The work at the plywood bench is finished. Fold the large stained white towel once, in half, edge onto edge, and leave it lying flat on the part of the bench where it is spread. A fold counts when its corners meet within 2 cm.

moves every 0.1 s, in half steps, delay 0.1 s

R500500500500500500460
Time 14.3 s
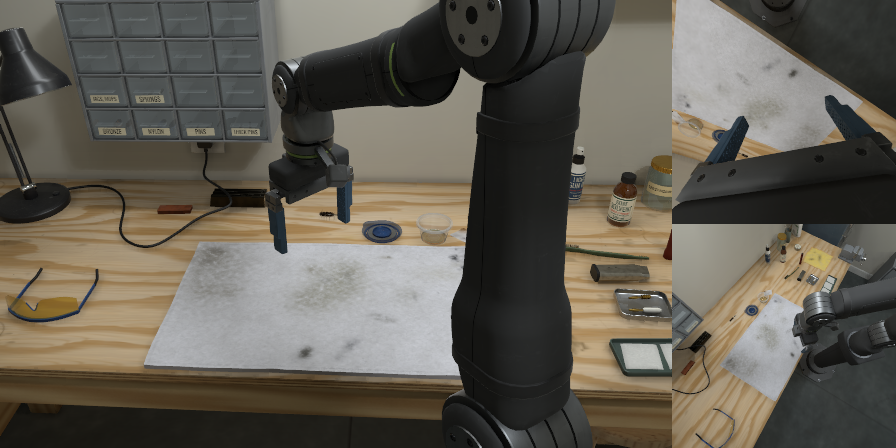C533 R489633451500600500424500435110

R490504499500502500460
R474512498500504500460
R453522498500508500500
R432532498500516500460
R416542497500522500460
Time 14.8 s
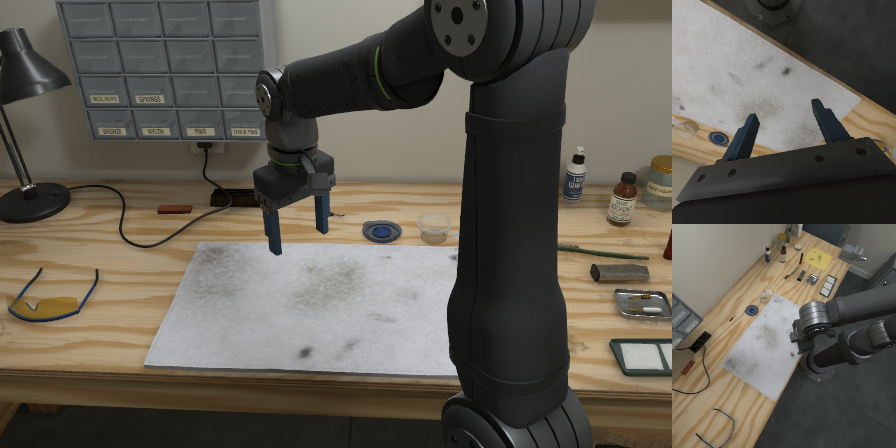C533 R479637450500600500419500441057

R409548496500526500467
R406550496500530503500
R404552496500534503500
R406554496500536500500
R411556497500536500500
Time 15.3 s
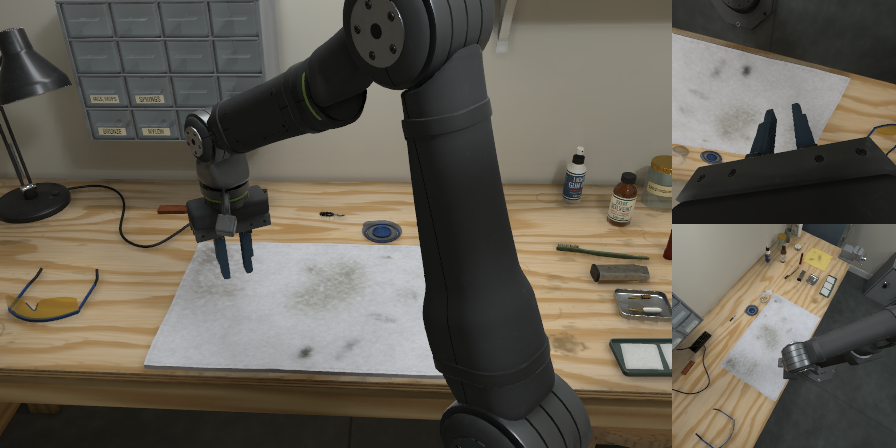C533 R456650449500600500407500464024

R411560497500534503500
R413562497500534503500
R416570497501532501500
R422574497501530501500
R435578498499524501500
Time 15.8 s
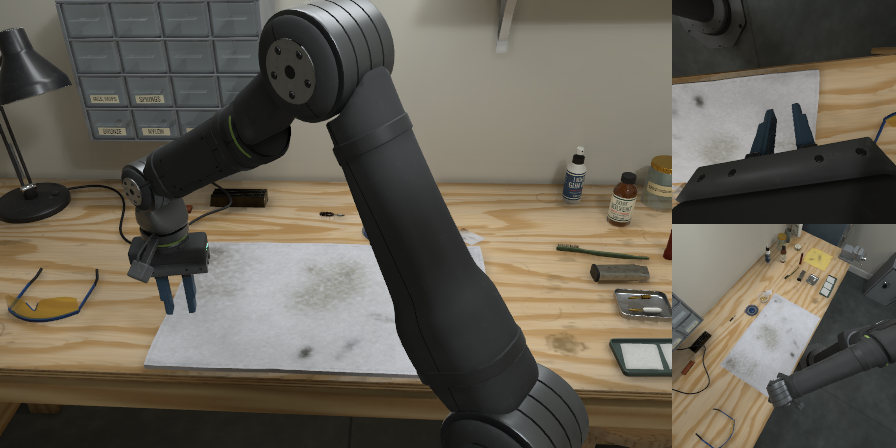C533 R433667448501600500400501495024

R448580498499520501500
R466570499501514501500
R484552499
R494530500
R499512501
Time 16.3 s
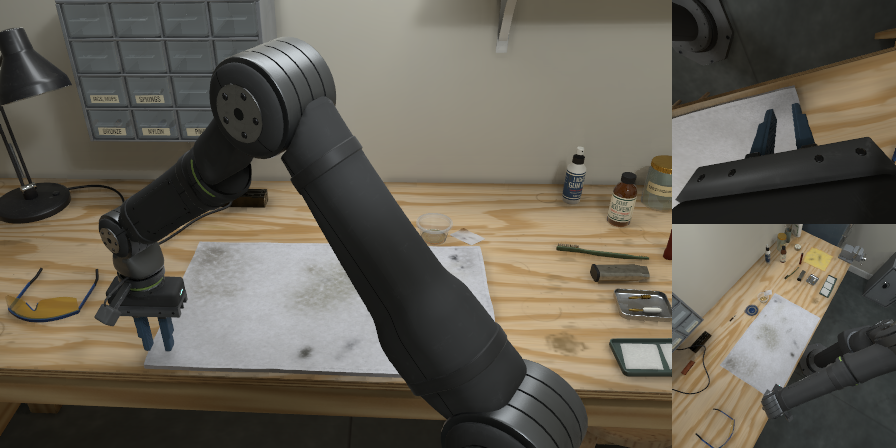C533 R423686448500600500400500508024

hold
R500500500
hold
R500502500
R500506500
R500510500
R500512500
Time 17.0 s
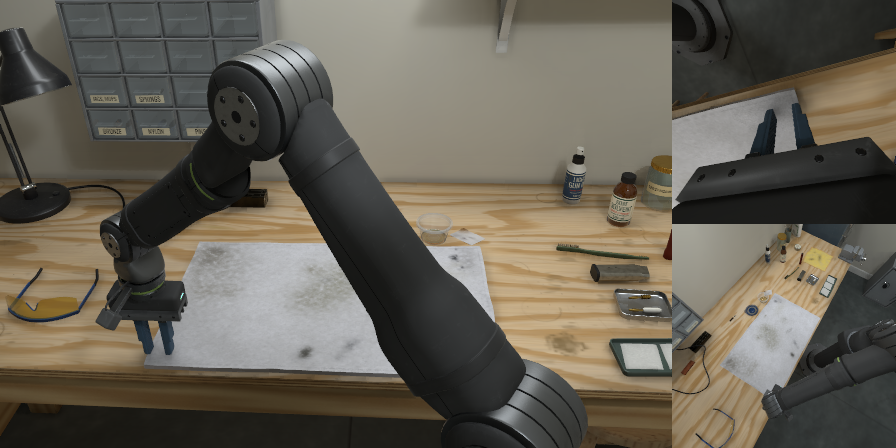C533 R422686448500600500400500508024

R500512500
R500512500
R500512500
R500512500
R500500500
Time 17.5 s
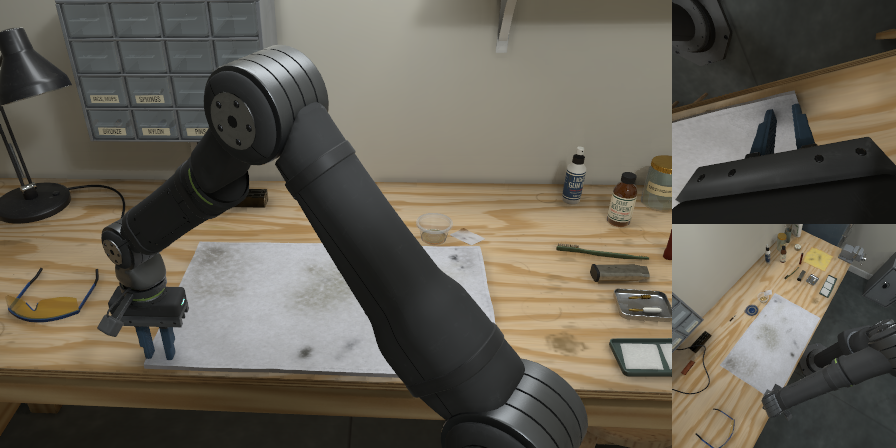C533 R422689448500600500400500508024

hold
hold
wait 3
R500502500500500500493
hold
hold
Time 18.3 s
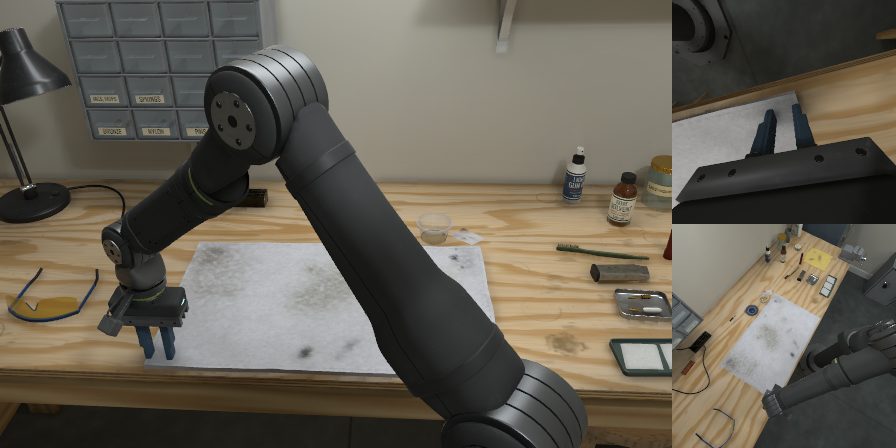C533 R422689448500600500400500508024

R500504500500498500493
hold
R500502500500500500495
hold
R503504500499500499497
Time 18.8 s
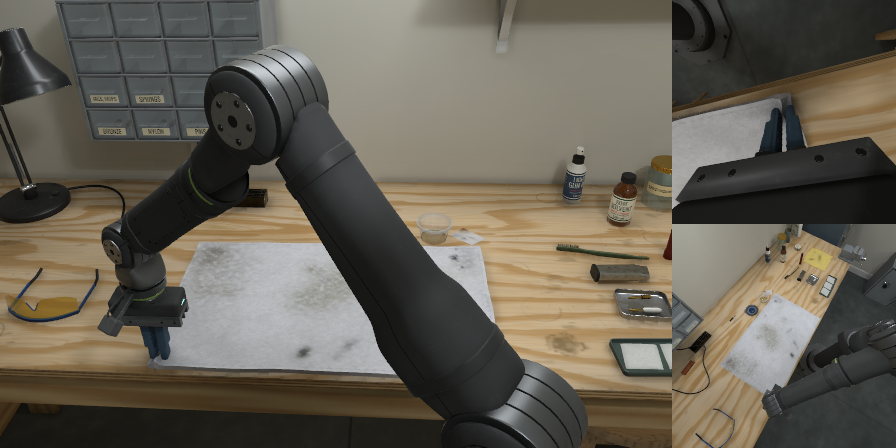C533 R422689448500600500400500508008

hold
R500504500500500500500
hold
R501504499500500500497
hold
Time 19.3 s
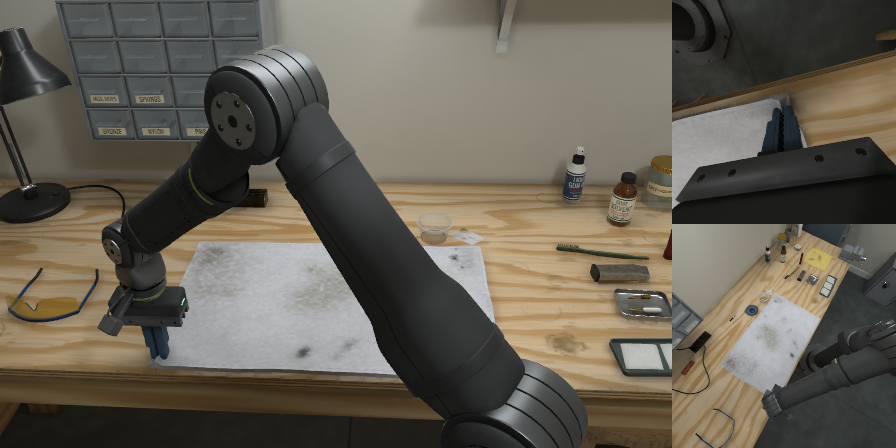C533 R422689448500600500400500508003

hold
R503488500500500500504
R506470500
R514444499
R524426497499500501500
R541416497499500504500
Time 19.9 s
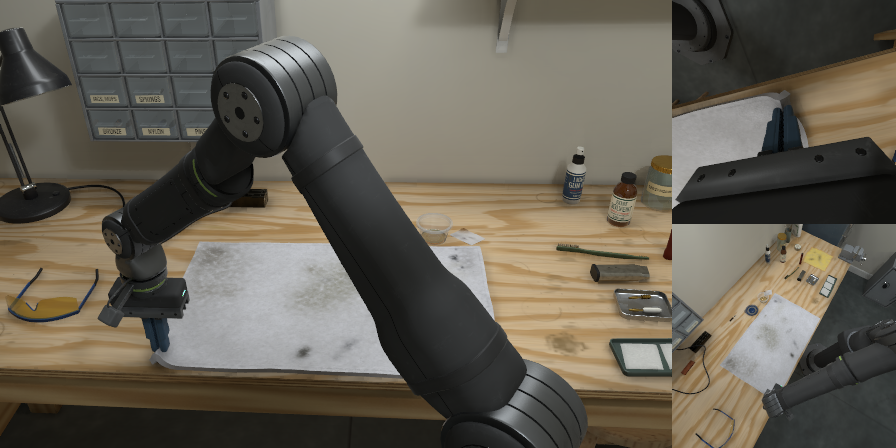C533 R424683448500600500400500507004

R555418496500500506500
R568420494500500506500
R573432494499502504500
R583438492500502506500
R587446493500500506500
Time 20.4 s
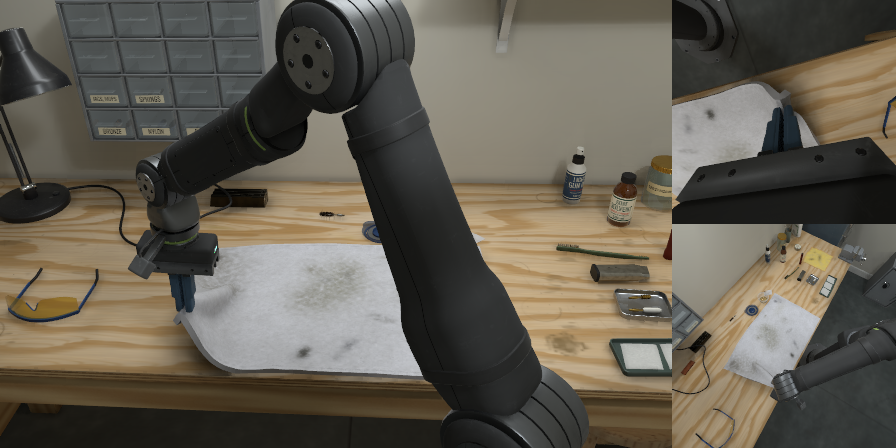C533 R439661446494600500400494508004

R593454493500500506500
R596460492500500506500
R597466491500500508500
R599472492500500508500
R602480492502500507500
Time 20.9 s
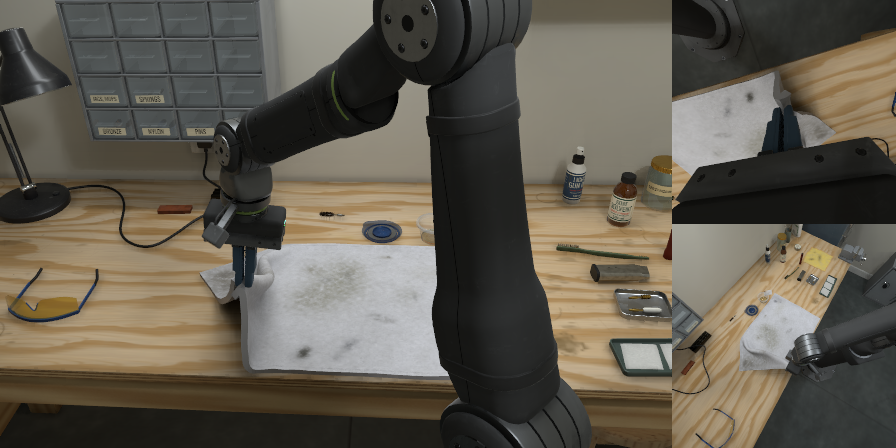C533 R465649444487599501401487508004

R600486491500500506500
R603490491500500508500
R603496491500500508500
R604502489499500507500
R600508491500500506500
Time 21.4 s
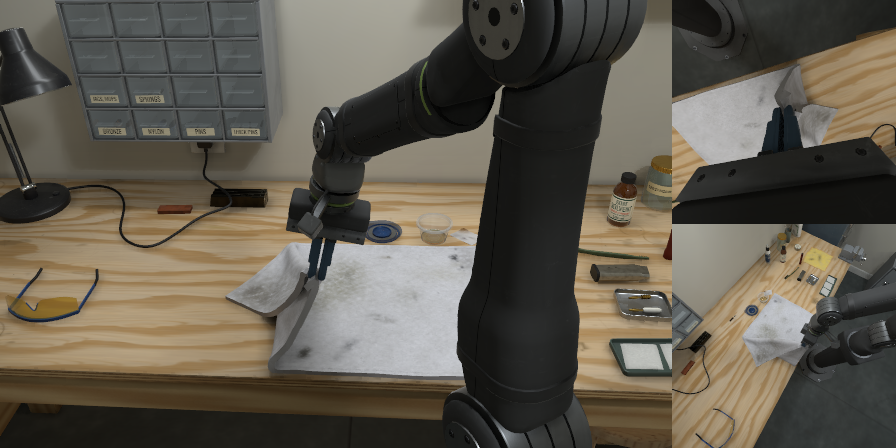C533 R493645442479598502403479508004

R599512492502500507500
R602520492500500506500
R600528491500500506500
R599534492500500506500
R595540494500502506500
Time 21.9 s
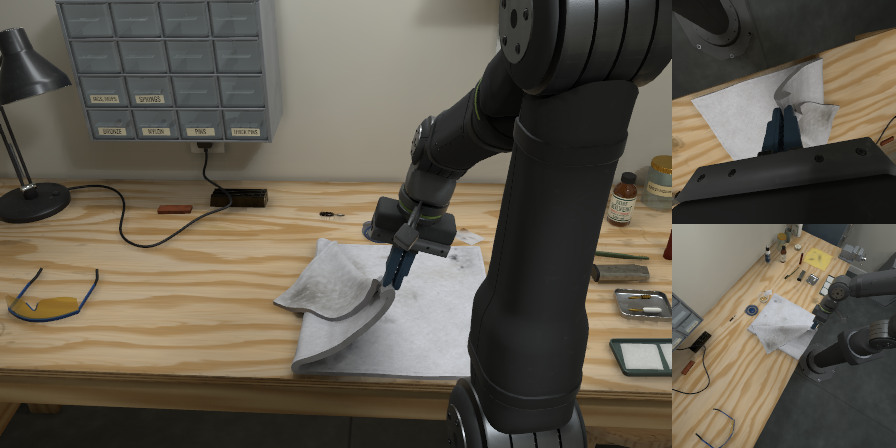C533 R520650439472596502404472507003

R590548493
R587556493500500503500
R582566493500500503500
R570574494500500503500
R561582496
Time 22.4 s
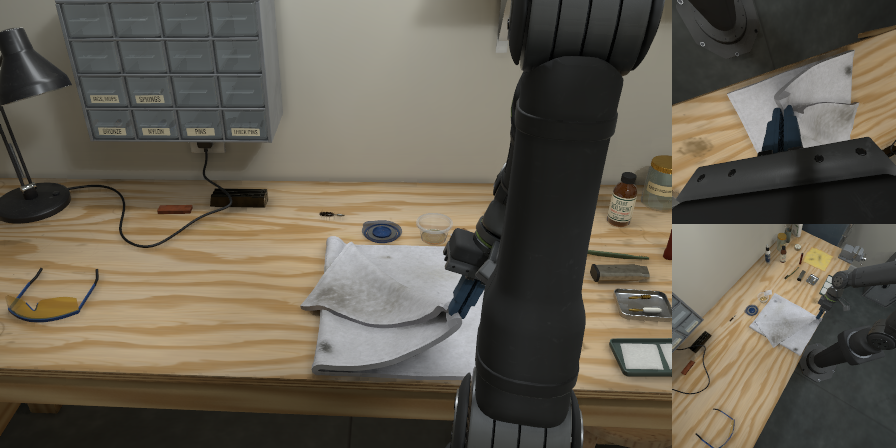C533 R544663437467594503406467508003

R542580498
R528572499
R514556499
R506544500
R501522499
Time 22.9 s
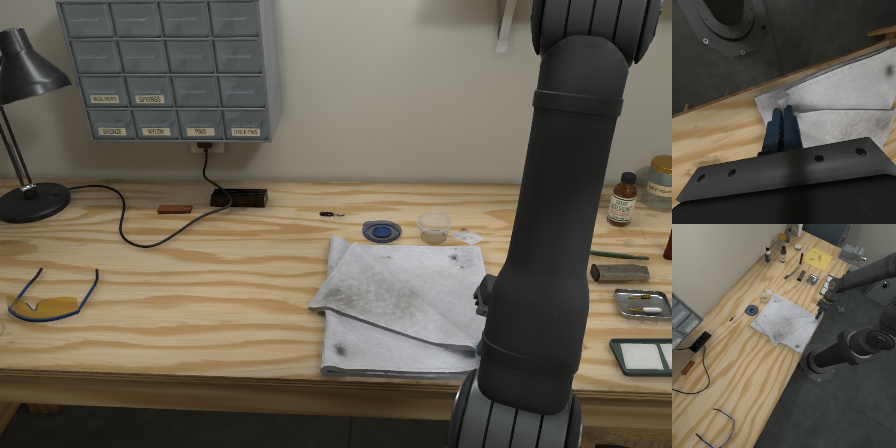C533 R555683436466594502406466508003

hold
hold
hold
R500500500500500500521
hold
hold
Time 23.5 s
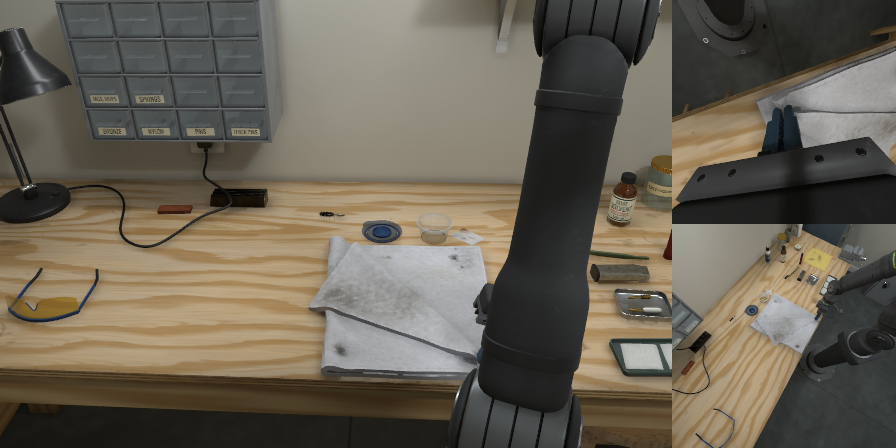C533 R555686436467594503406466508004

hold
R508498500
R523498499
R531486501500498500500
R531464504500494500500
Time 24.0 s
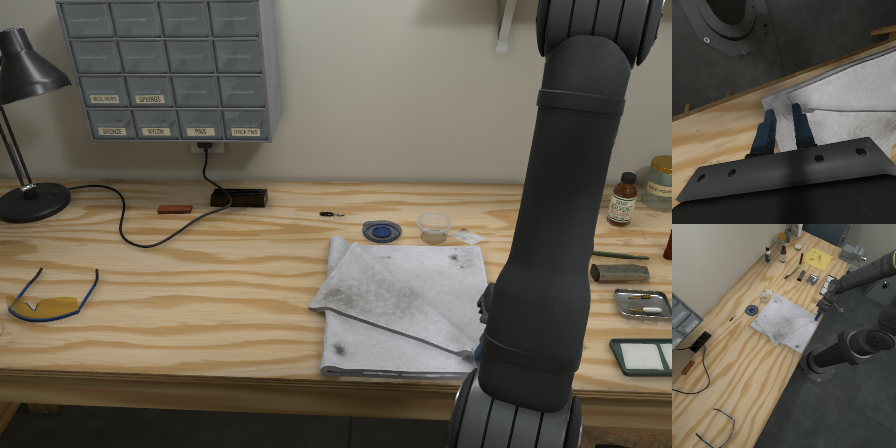C533 R558685436466594503406466508025

R508446515503486497500
R470442527503478494500
R442446537504472493500
R433458542505468491500
R430468542505466491500
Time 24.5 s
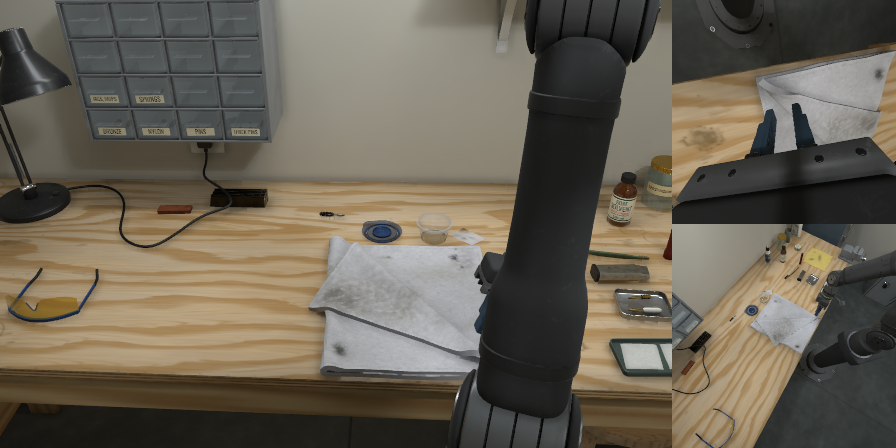C533 R555673441470595500405470492025

R431478540505466494500
R431484540505466494500
R435488536505468491500
R435492536507468493500
R438494536505466494500
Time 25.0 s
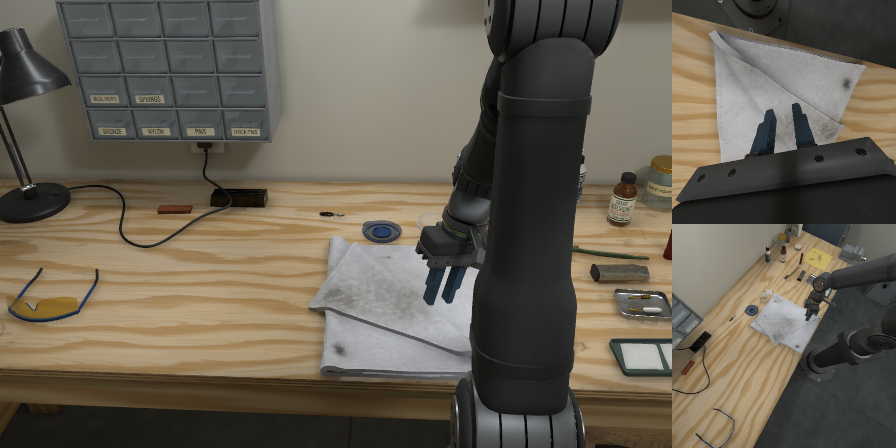C533 R536666452479598496410479461025

R437498537504466493500
R437500537505466491500
R437504537507466493500
R434506537507468493500
R433510539507468493500
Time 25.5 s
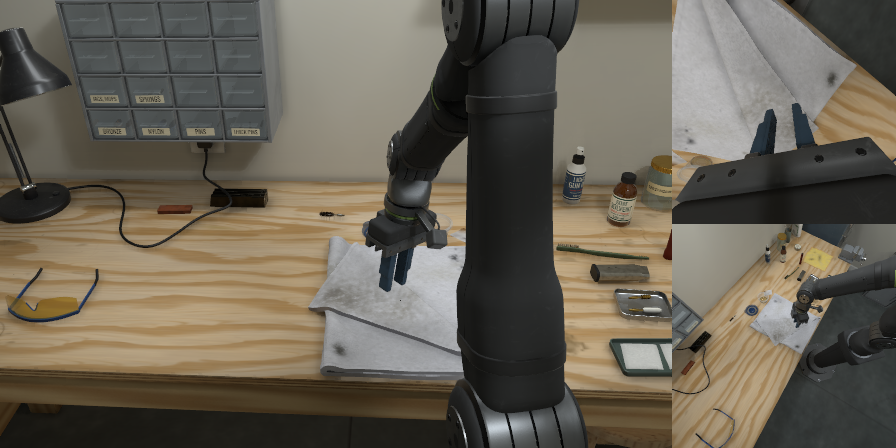C533 R517666463489599496429489431025

R428514540507466493500
R426522543504466493500
R423530543504468493500
R426540543505470494500
R435548536504478496500
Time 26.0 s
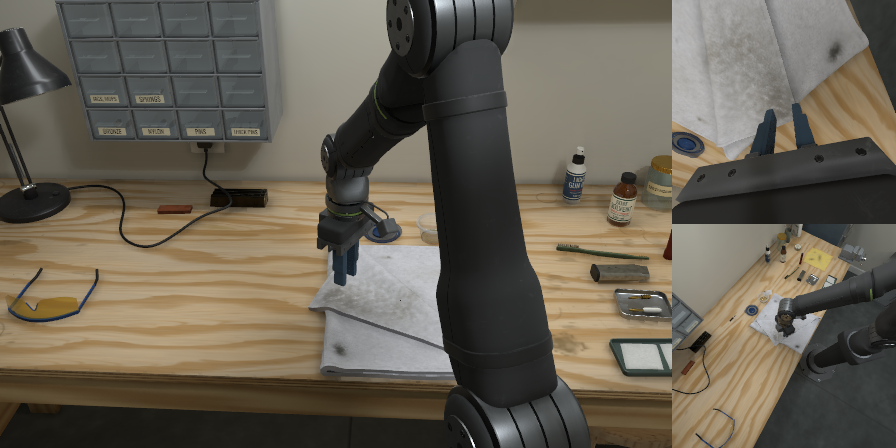C533 R498671473497600498450496413025

R453550528503486497500
R477542514
R490528505
R496512502
hold
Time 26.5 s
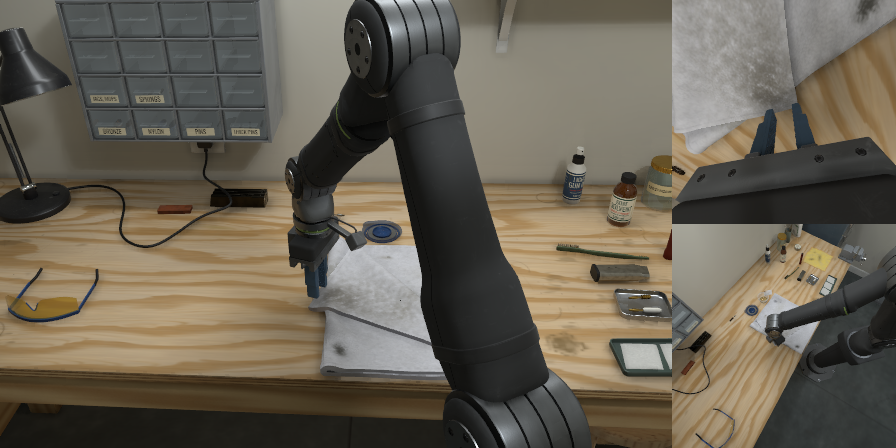C533 R488682479500600499461499408025

hold
hold
R503506500
R503510500503500500500
R501512499
R500510497500500500500
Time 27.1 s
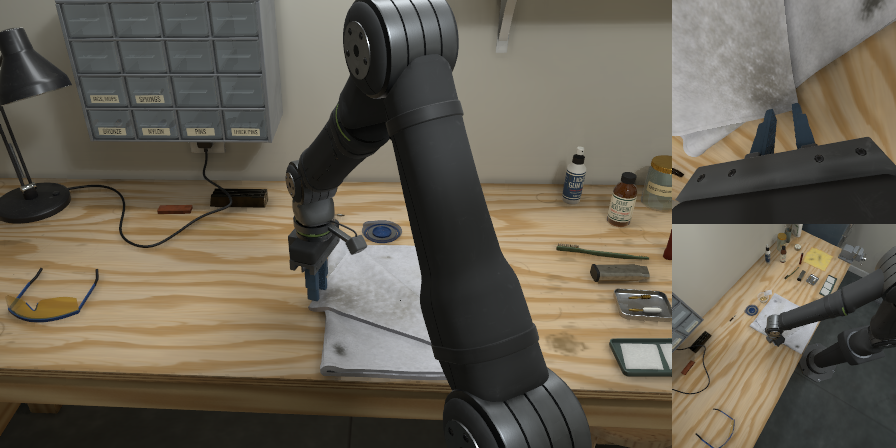C533 R488684479500600500461500408025

R500510500
R500510500
R500512500
R500512500
R500512500
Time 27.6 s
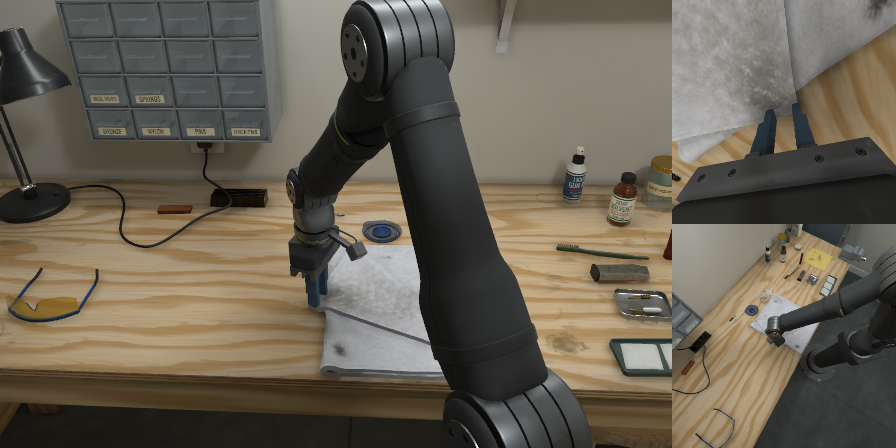C533 R488687479500600500461500408025

R500512500
R500512500
R500510500500500500497
R500498500500500500490
R500498500500500500490
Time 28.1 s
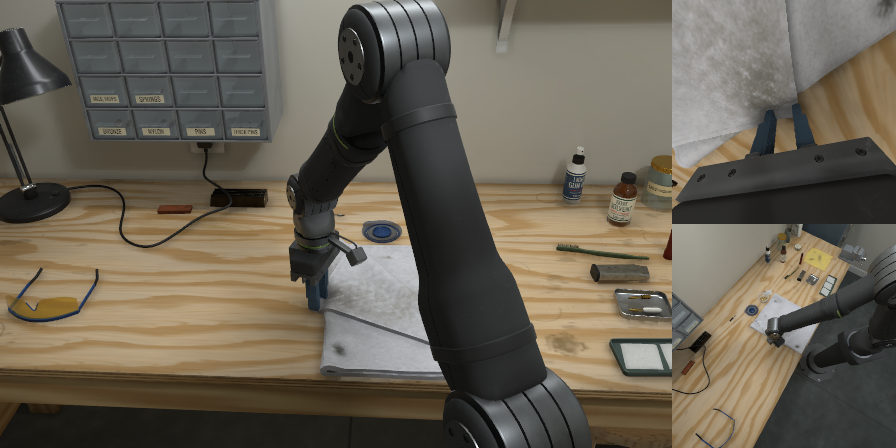C533 R488689479500600501461500408024

R500502500500500500508
hold
hold
hold
R500500500500500500493
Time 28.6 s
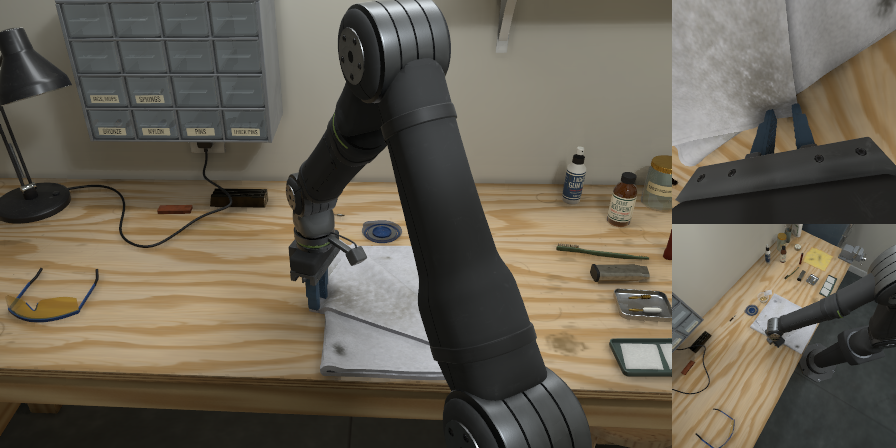C533 R488689479500600501461501408024

R500502500
hold
R500504500499500501504
R501502499499500501493
R501502499
R499504499
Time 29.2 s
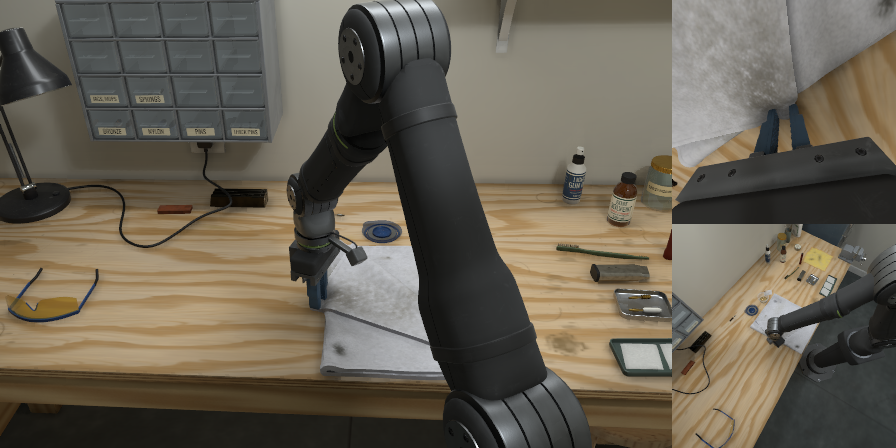C533 R488689479500600500461500408017

R499504499500500500504
R500504500500500500496
hold
hold
hold
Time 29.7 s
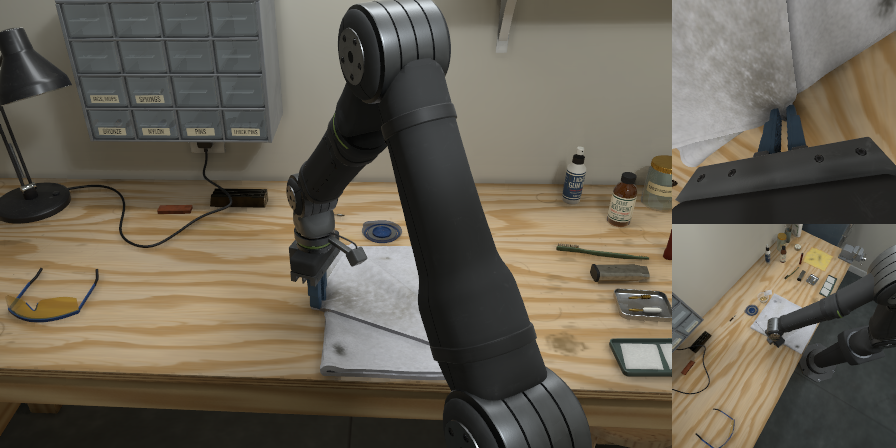C533 R488689479500600501461500408006

R500504500500500500497
hold
hold
hold
R514496502499502501500
R531486507499506501504
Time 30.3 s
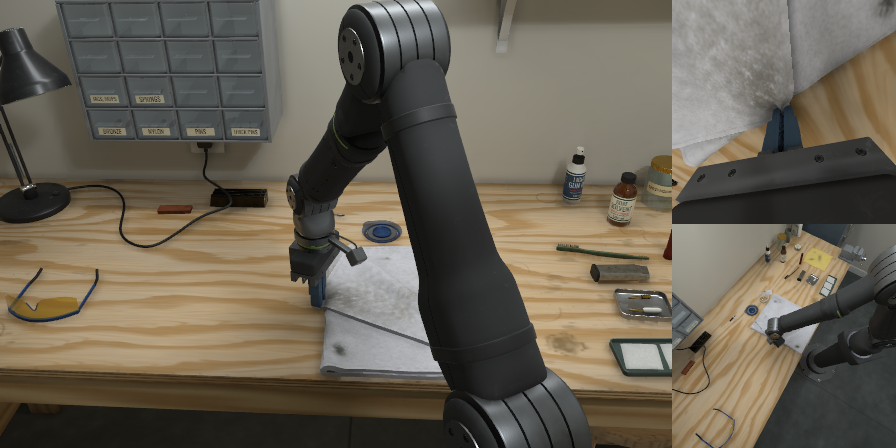C533 R489689480500600500460500408003

R553472516497514503500
R569460522497524503500
R575456527497530506500
R575458530496534507500
R572462530495536506500
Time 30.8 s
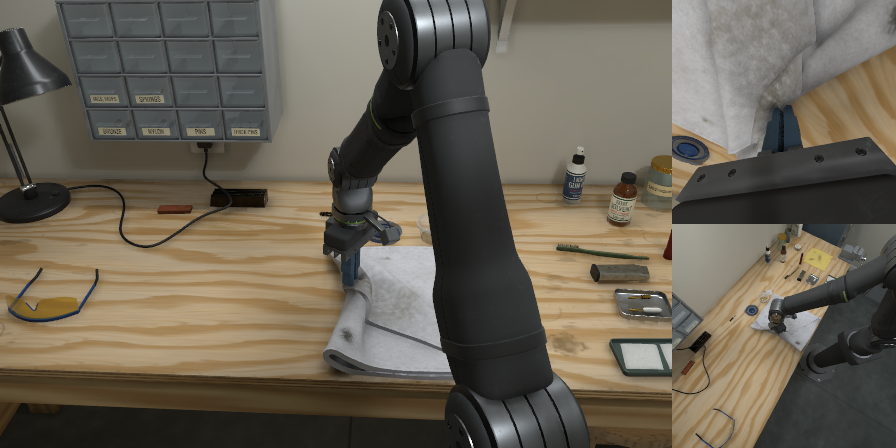C533 R505680485495600499443496418004

R568466529495536506500
R567470531495538506500
R562474530495538506500
R561476531496536507500
R561478531496536507500
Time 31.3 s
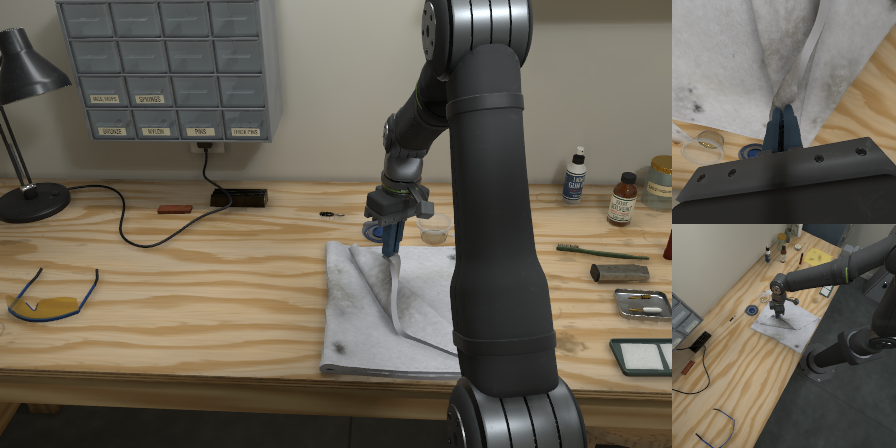C533 R523671493488599497419488443004

R561482534495536506500
R563484535496536504500
R566488538496538507500
R566494538496536507500
R570504545496536507500
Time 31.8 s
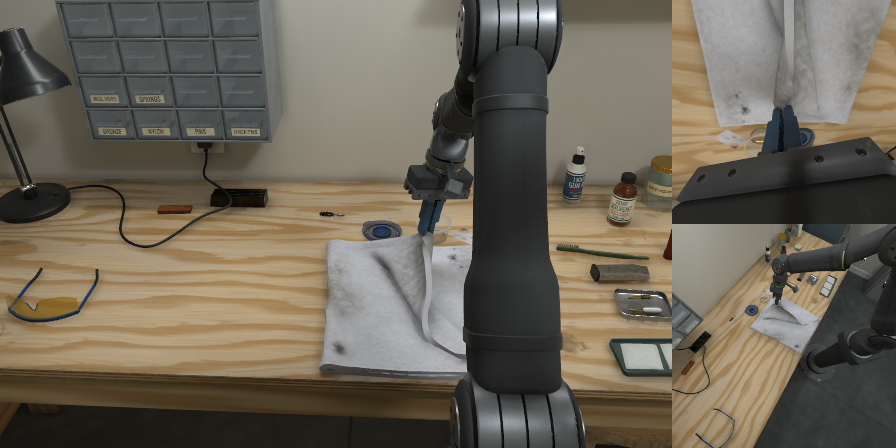C533 R541667503480598498405480474003

R572514549497536506500
R570534548496534504500
R566550549496532504500
R552560541499522504500
R534562531500510503500
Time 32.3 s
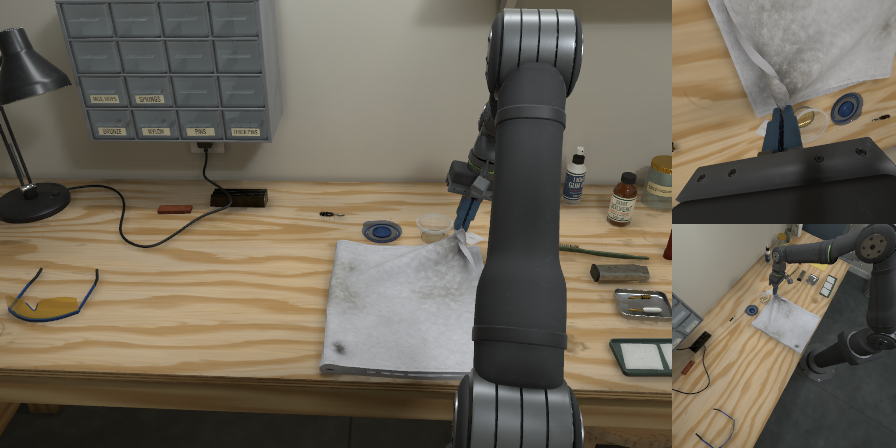C533 R560677517474597501404474507003

R521554522
R511540512
R504520504
R501506501
hold
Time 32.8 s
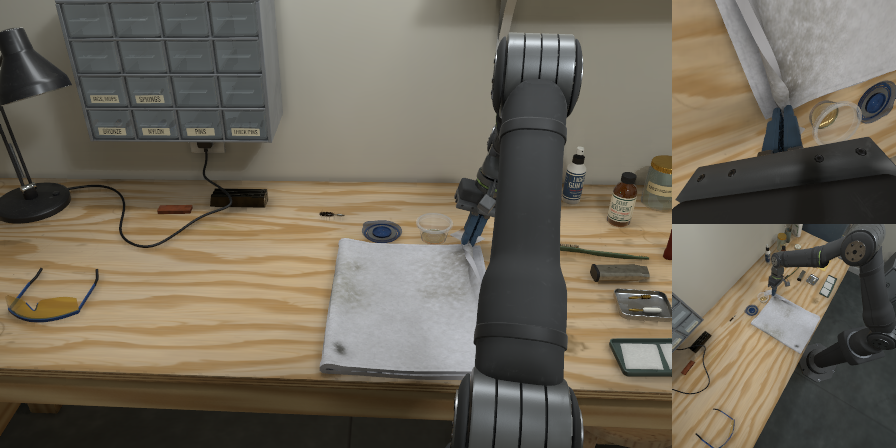C533 R563686520474597502404474507003

hold
R500500500500500500521
hold
hold
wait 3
R504500501500500497500
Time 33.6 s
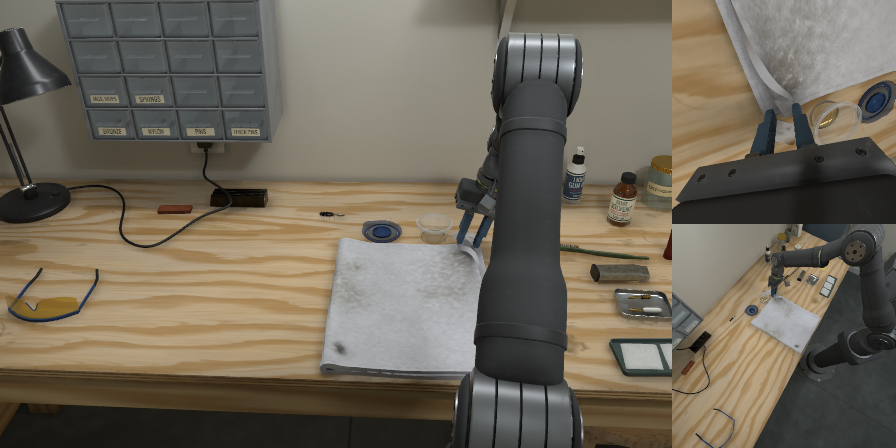C533 R563686520474597502404474507024

R513500501500500494500
R523496499500502492500
R530492497499502489500
R530486497498500485500
R527478497498500482500
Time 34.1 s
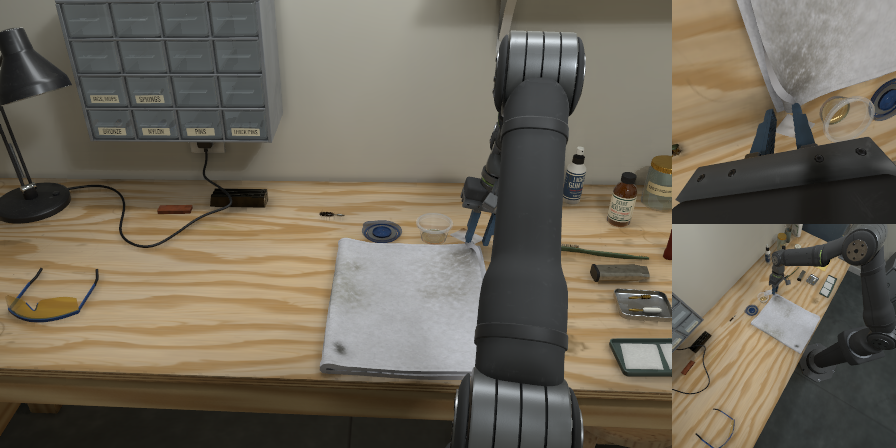C533 R569685520481598501402481508024

R524480497499500480500
R518496498499500483500
R511514499498500485500
R508530500499500486500
R506530500501500490500
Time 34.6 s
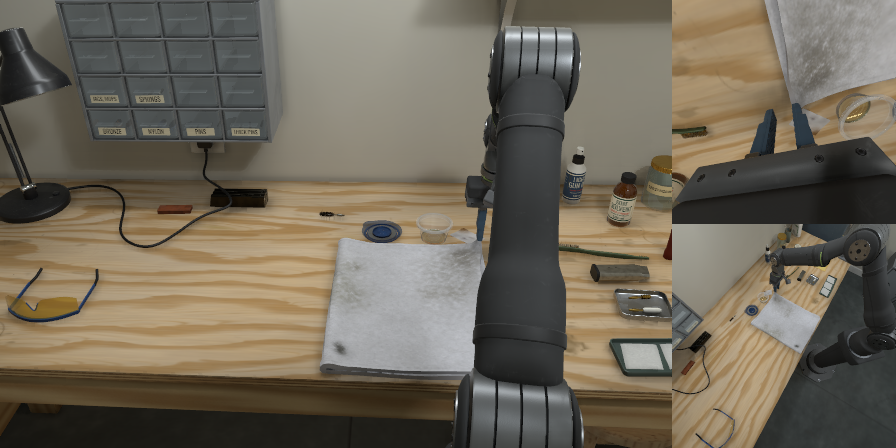C533 R574684519497600500400497508024

R504522498
R503512500
R503504500
R501486499
R503460497
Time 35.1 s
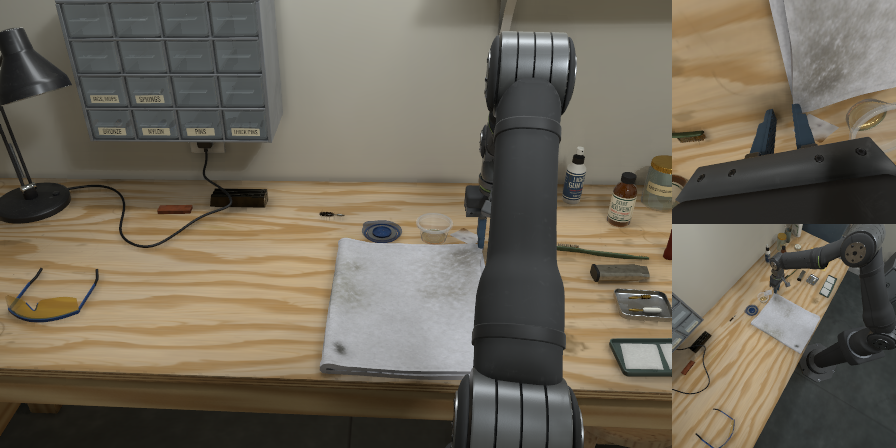C533 R575688519500600500400500509024

R494434492
R479416484
R462412474
R449420461
R437430454
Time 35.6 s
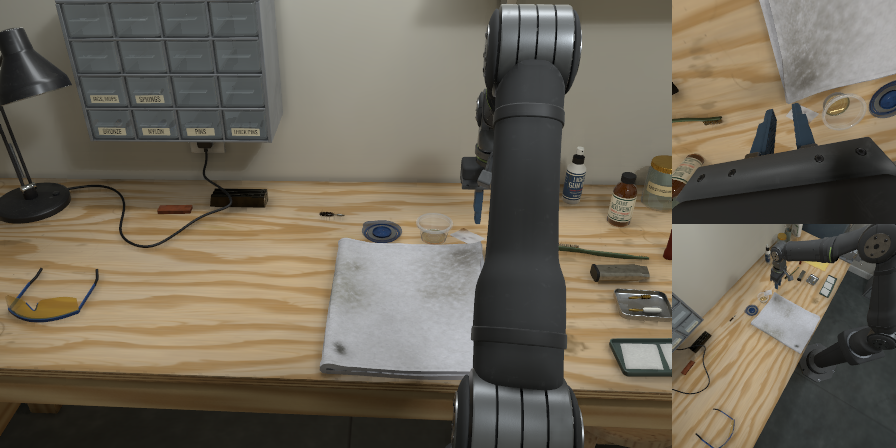C533 R569668515500600501400500509024

R437446451
R444464457
R456476468
R472488480
hold
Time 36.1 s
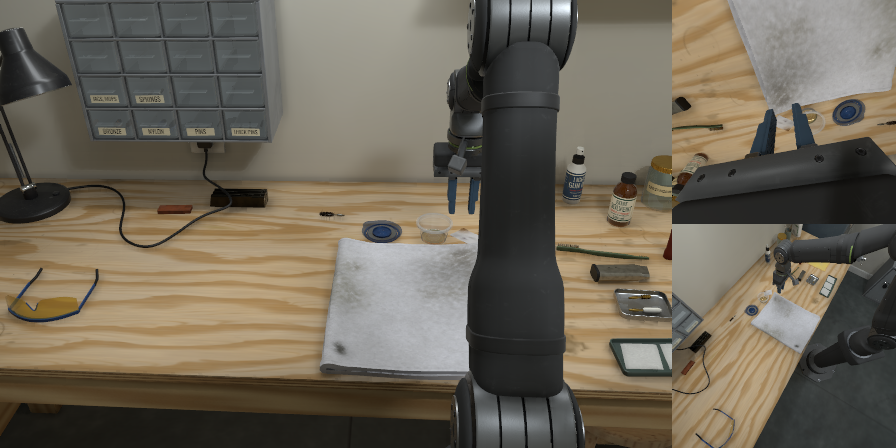C533 R555657504501600501400500509024

R499500499
R500500500
hold
hold
hold
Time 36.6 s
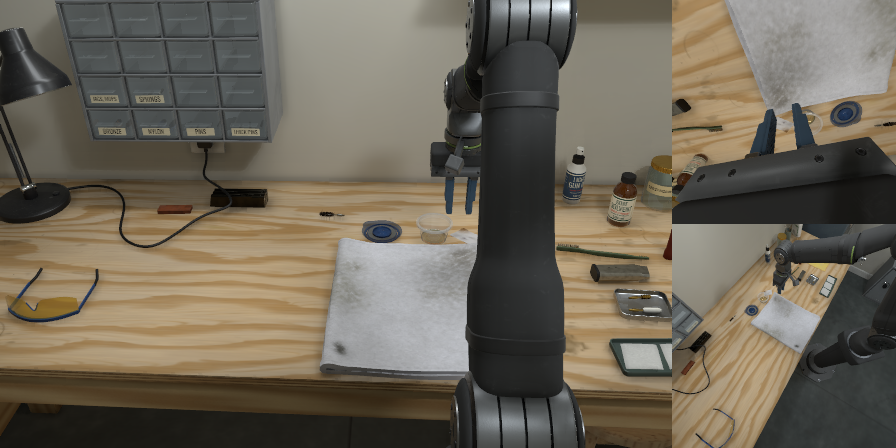C533 R554656503500600501400500509024

hold
hold
hold
